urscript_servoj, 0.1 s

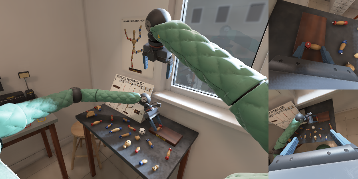R joints 107 36 -68 106 -85 100 -110, 718 -72 470, 35 19 -92, 7 -98 -17, 110. L joints 79 32 -83 87 107 -59 -43, 867 -24 41, -1 -65 -76, -100 1 0, 53. Torso joints 480. Camera 216 -413 630, 66 64 -39, 70 -72 2
servoj([1.8617, 0.6323, -1.1802, 1.8436, -1.4810, 1.7407, -1.9221]) # right
rq_move(0) # right
servoj([1.3873, 0.5575, -1.4519, 1.5224, 1.8732, -1.0244, -0.7577]) # left
rq_move(131) # left
set_torso([0.480])

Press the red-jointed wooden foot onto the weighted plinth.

servoj([1.8615, 0.6318, -1.1805, 1.8418, -1.4811, 1.7407, -1.9233]) # right
servoj([1.3848, 0.5559, -1.4552, 1.5207, 1.8684, -1.0221, -0.7567]) # left
rq_move(153) # left
